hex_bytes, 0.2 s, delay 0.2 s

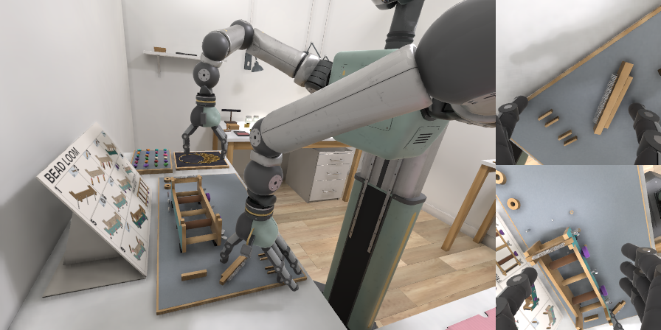R -118 253 732, 1 100 0, 100 0 3, 99, tips 0 -59 145, 23 58 147, 0 58 147, -23 58 147. L 47 421 424, 0 100 0, -94 0 35, 121, tips 0 71 146, 23 -101 131, 0 -68 147, -23 -102 129. Camera 456, 3 37 93, 100 -9 0

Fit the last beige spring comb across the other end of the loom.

8008008008008008003418008008008008008008008008008008008008018477F78057FE84C4448007D780580080080080085D800800800800
